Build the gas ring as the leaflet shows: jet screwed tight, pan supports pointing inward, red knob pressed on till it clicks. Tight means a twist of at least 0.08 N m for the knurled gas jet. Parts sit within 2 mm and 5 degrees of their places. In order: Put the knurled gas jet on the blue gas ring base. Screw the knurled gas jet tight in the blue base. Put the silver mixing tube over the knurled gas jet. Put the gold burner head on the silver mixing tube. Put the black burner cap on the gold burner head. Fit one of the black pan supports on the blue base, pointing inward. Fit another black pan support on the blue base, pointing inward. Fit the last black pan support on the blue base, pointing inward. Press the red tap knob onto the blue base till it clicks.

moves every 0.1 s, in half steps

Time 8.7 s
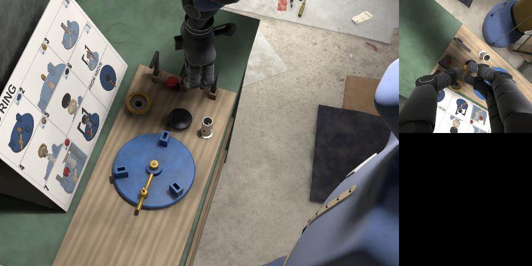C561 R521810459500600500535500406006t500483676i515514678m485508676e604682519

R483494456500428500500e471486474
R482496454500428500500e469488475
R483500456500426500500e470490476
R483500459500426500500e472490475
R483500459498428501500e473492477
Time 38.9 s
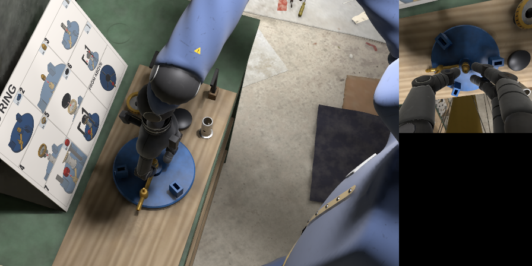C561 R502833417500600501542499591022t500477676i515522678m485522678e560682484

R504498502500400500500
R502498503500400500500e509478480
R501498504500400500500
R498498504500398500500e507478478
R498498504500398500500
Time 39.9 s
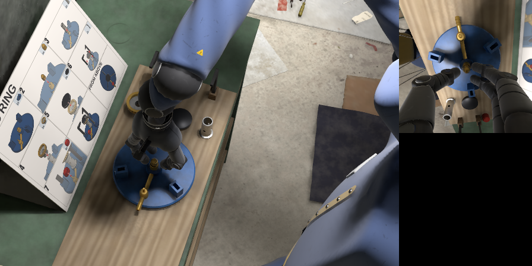C561 R502833419500600500415499553022t500477676i515522678m485522678e563672473

Ri500498499
R501498497500500500500t500504500i500494499m500496500
hold
Ri500496500m500496500
Rt500504500i500501500m500495500
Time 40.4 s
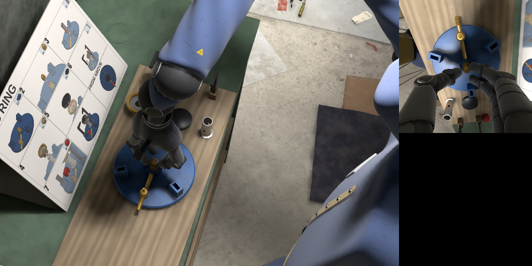C561 R502833419500600500415500553016t500481676i515518678m485519678e563672474

Rt500504500i500501500
Rm500495500
Rt500501500i500498500m500499500
Rt500503499i500495499m500498499
Rt500505497i500493498m500497498
Rt500506497m500496498
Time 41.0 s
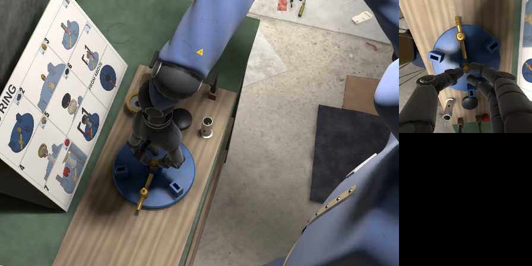C561 R502833419500600500415500553008t500485676i515517678m485513677e563672474

R501498497500526500500t500505498m500497499
R501496494500566500500
R502496492500592500500e494522523
R501496490500600500500t500505498i500494498m500499500
R501496490500602500500
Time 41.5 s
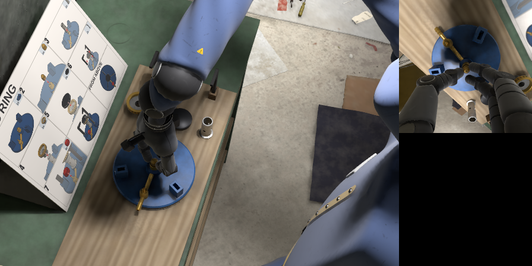C561 R502833418500600500457500590006t500485675i515516678m485510676e562676478

R499498491500602500500e489528524
R497498492502602499500t500505498e489524519
R496498491502602499500e487528520
R495500492500602500500e488530522
R496500493500602500500e489530524
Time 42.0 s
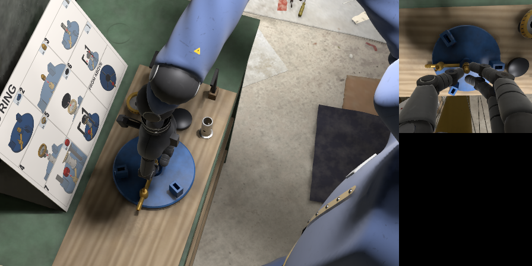C561 R501833416500600500546500589005t500486675i515516678m485509676e560683484

R496498493500602500500e489530524
R495500496502602499500e488530522
R493500497502602499500
R493498497500602500500
R494498499500602500500e494530523
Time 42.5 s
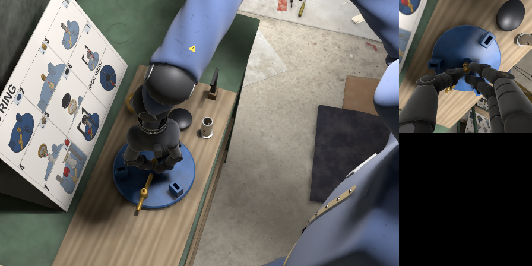C561 R500833416501600500599499516005t500486675i515517678m485509676e557690490

R496498501500600500500
R496498501503600501500
R496498501502600499500e494530520
R497498502500602500500
R498498504500602500500e498528523
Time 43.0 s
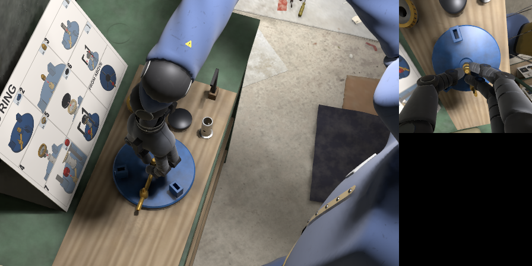C561 R499833417500600499573499432005t500486675i515517678m485509676e556697496

R498498504500604500500
R498498504502602499500e496528519
R499500503502602499500
R499500503500600500500e499524517
R502498503501600502500t500504499i500493498
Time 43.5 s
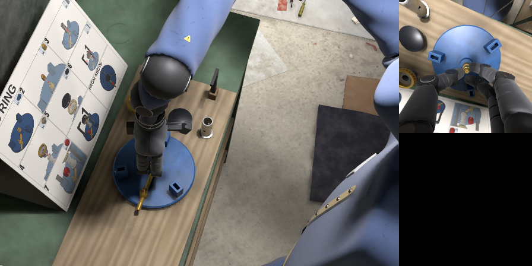C561 R498834418500600499489499401004t500487675i515517678m485509676e556704501

R502498503501602502500i500493498
R504500502500602500500e499530520
R504500502500602500500m500499500
R506500501502600499500e497524514
R507500500502598499500
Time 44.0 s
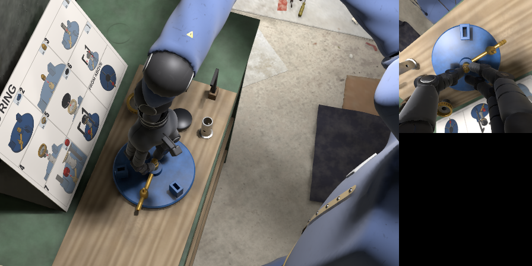C561 R500833419499600500414499448004t500486676i515516678m485509676e556711505

R504500499500572500500
R502500499500536500500
hold
hold
R501498497500500500500
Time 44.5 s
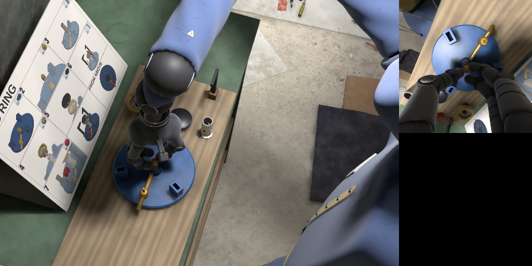C561 R500833419500600500402500479004t500486676i515516678m485508676e555713507

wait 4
R501498497
hold
hold
hold
Rt500503499i500495498
Rt500501500i500499500
Rt500499500i500501500m500501500
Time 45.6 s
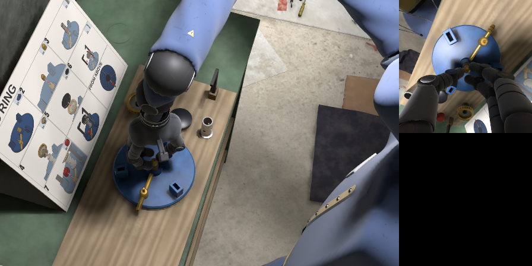C561 R500833419500600499402499479005t500486676i515517678m485508676e555713507

Rt500497500i500502500m500503500
Rt500496500i500504500m500504500
Rt500494500i500505500m500508501
Rt500494500i500505500m500509501
Ri500501500m500508502
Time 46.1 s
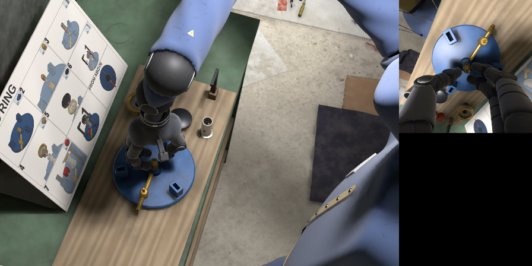C561 R500833419500600499402499479017t500480676i515522678m485515677e555713507

Rm500505501
Rt500499501m500503501
R499498498500488500500
R496498498500454500500
R493498497501424502500m500501500e501486490
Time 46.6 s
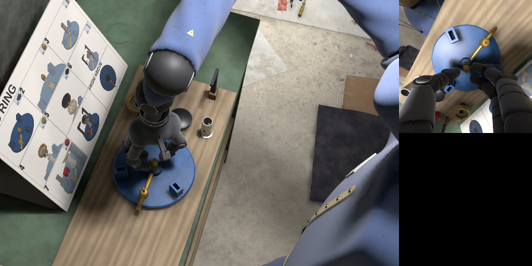C561 R500833420500600499406499466022t500477677i515522678m485521678e556713507

R492498495501406502500
R494498494502400499500e498480487
R493498493500398500500e499478484
R495500492500398500500e499476484
R497498492500398500500e500478486
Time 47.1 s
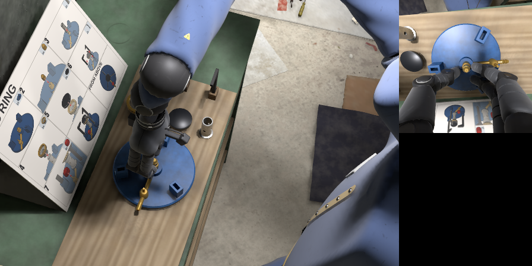C561 R498834419500600499467499406022t500477677i515522678m485521678e555707502

R499498491500398500500e500480486
R501498490500398500500e502480484
R502498492501398502500e502478484
R502498492501398502500
R503498491500400500500e503476483
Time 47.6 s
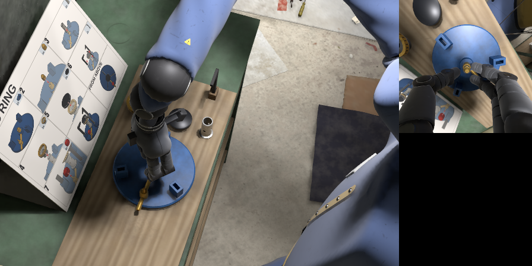C561 R498834417500600500555500417022t500477677i515522678m485521678e555700497

R506498491500400500500e504474481
R506498491500398500500e505474482
R506498494500398500500e505474482
R507498496500398500500e506476484
R507498496500398500500e507476486
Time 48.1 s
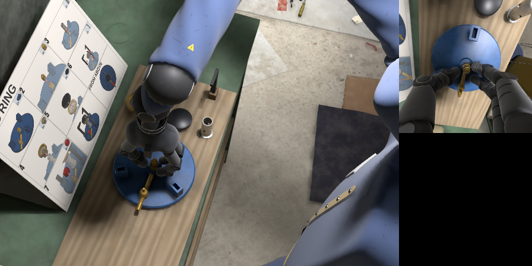C561 R500834416500600500600500494022t500477677i515522678m485521678e557693492

R508498497500398500500e506476484
R506498498500400500500e508476483
R506496501500398500500
R507498500500400500500e509476485
R507498503500398500500
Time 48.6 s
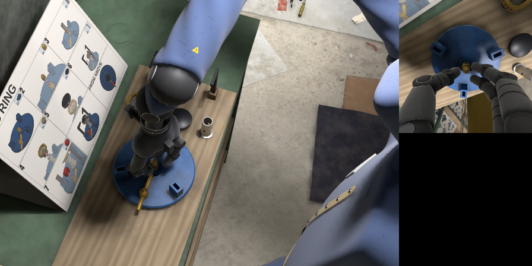C561 R501834416500600500565499576022t500477677i515522678m485521678e559685486

R505498504500398500500
R502498503500398500500e510478482
R502498503500398500500
R501498502500398500500e507476478
R499498506500398500500
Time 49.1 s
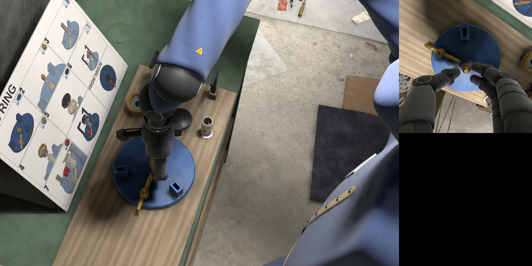C561 R502834418500600501479499598022t500477677i515522678m485521678e561679481

R497496507500398500500
R497498507500400500500e507480478
R497498502500408500500
R499498498500444500500
R499498498500478500500
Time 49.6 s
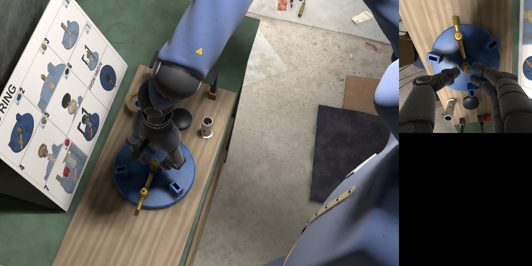C561 R501834419500600500416500554022t500477677i515522678m485521678e563674476

hold
hold
Rt500506500i500495500m500496500
hold
Rt500506500i500495500m500496500
